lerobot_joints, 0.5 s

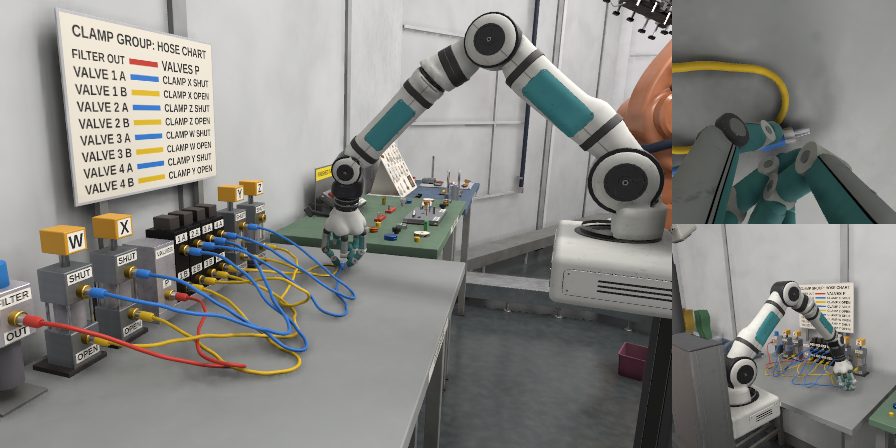R joints 2 39 97 -19 38 151, 656 -74 23, 13 -21 -97, -76 -65 4, 24, tips 0 -16 146, -20 6 93, 17 23 146, -10 13 146, 13 4 124. Torso joints 670. Base. Camera 160 1069 393, 40 -89 -22, -91 -41 1
{"j1.pos": 2.2, "j2.pos": 38.7, "j3.pos": 96.8, "j4.pos": -19.4, "j5.pos": 38.0, "j6.pos": 151.5, "grip.pos": 15, "thumb_x.pos": 0.0, "thumb_y.pos": -15.8, "thumb_z.pos": 146.2, "index_x.pos": -20.0, "index_y.pos": 6.3, "index_z.pos": 93.2, "middle_x.pos": 16.7, "middle_y.pos": 23.4, "middle_z.pos": 146.3, "ring_x.pos": -9.5, "ring_y.pos": 13.0, "ring_z.pos": 146.4, "little_x.pos": 12.6, "little_y.pos": 3.9, "little_z.pos": 123.6, "t1.pos": 670.4, "forward.pos": 0.0, "left.pos": 0.0, "turn_left.pos": 0.0}

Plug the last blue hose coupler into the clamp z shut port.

{"j1.pos": 2.7, "j2.pos": 37.8, "j3.pos": 98.8, "j4.pos": -19.9, "j5.pos": 36.8, "j6.pos": 151.7, "grip.pos": 15, "thumb_x.pos": 0.0, "thumb_y.pos": -14.3, "thumb_z.pos": 146.2, "index_x.pos": -20.0, "index_y.pos": 6.2, "index_z.pos": 93.4, "middle_x.pos": 16.6, "middle_y.pos": 23.1, "middle_z.pos": 146.3, "ring_x.pos": -9.7, "ring_y.pos": 13.3, "ring_z.pos": 146.8, "little_x.pos": 13.0, "little_y.pos": 4.6, "little_z.pos": 122.2, "t1.pos": 670.4, "forward.pos": -0.1, "left.pos": 0.0, "turn_left.pos": 0.0}
